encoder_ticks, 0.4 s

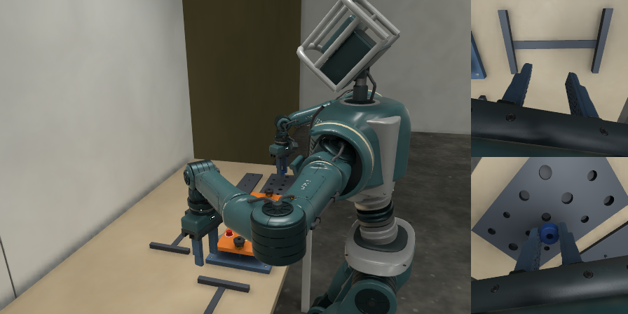R joints 81 80 -96 109 -97 75 -127, 386 -403 86, 0 1 -100, 39 92 1, 24. L joints 117 93 -119 131 -92 89 -148, 304 366 167, 0 0 -100, 12 99 0, 47. Torso joints 430. Base. Camera -129 1049 699, 42 -84 -34, -90 -44 -4
2964,2955,950,3283,950,2905,598,24,3378,3102,698,3540,1002,3062,366,47,430,0,0,2048

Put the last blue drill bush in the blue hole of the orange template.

3003,2865,945,3404,939,2952,856,11,3378,3102,698,3539,1002,3062,365,47,430,0,0,2048
